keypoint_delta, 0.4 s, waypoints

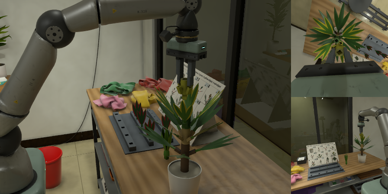R 114 294 878, 0 100 0, -74 0 68, 26. Base. Camera 703, -1 37 93, 100 2 0

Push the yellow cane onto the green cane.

R506530485481500518520500484 B500500500
